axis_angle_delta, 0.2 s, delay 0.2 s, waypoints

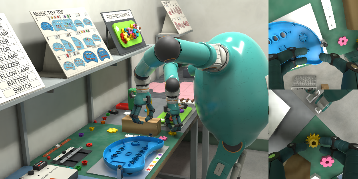R 221 155 22, 0 0 -100, -77 64 0, 25, tips 0 -22 130, 12 21 131, -12 21 131. L 281 360 123, 0 0 -100, -35 -94 0, 25, tips 0 21 130, 12 -20 131, -12 -20 130. Base. Camera -389 1736 677, 45 -86 -25, -89 -45 -3

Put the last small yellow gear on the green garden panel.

right position: -0.1 -0.1 -1.2; rotation: 0.34 -0.12 0.93 0.7; gripper: 2.5; thumb: 0.0 0.0 -0.1; index: 0.0 0.0 0.0; middle: 0.0 0.1 0.0
left position: 0.1 -0.1 0.0; thumb: 0.0 0.0 0.0; index: 0.0 0.0 0.0; middle: 0.0 0.1 0.0
base: 0.0 0.0 0.0
